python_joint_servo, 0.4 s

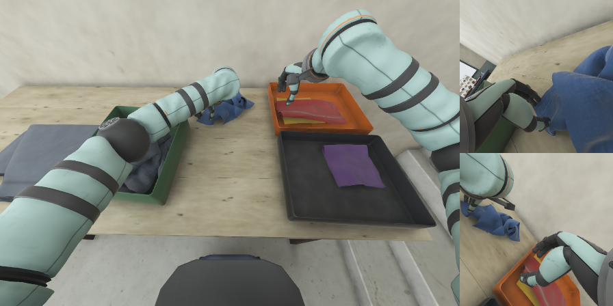R joints 79 58 -39 107 87 -102 80, 609 -162 962, 9 2 -100, 98 17 9, 43, tips 13 11 104, 18 67 105, 3 67 105. L joints 92 19 -59 53 86 -135 158, 673 97 821, 1 1 -100, -44 -90 -1, 34, tips 13 -16 104, 18 -63 105, 3 -63 105. Torso joints 139. Base. Head 0 40. Camera 214 -1 1238, 56 0 -83, 0 -100 0
right.servo_j([1.387, 1.011, -0.674, 1.870, 1.526, -1.788, 1.396])
right.gripper.move(0.043)
right.move_thumb(0.013, 0.011, 0.104)
right.move_index(0.018, 0.067, 0.105)
right.move_middle(0.003, 0.067, 0.105)
left.servo_j([1.601, 0.335, -1.031, 0.924, 1.495, -2.351, 2.756])
left.gripper.move(0.034)
left.move_thumb(0.013, -0.016, 0.104)
left.move_index(0.018, -0.063, 0.105)
left.move_middle(0.003, -0.063, 0.105)
torso.move(0.139)
base.move(0.000, 0.000, 0.000)
head.move(0.000, 0.699)

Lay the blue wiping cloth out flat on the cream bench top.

right.servo_j([1.387, 1.010, -0.674, 1.867, 1.526, -1.787, 1.394])
right.gripper.move(0.044)
right.move_thumb(0.013, 0.012, 0.104)
left.servo_j([1.588, 0.330, -1.037, 0.918, 1.471, -2.324, 2.744])
left.move_middle(0.004, -0.063, 0.105)
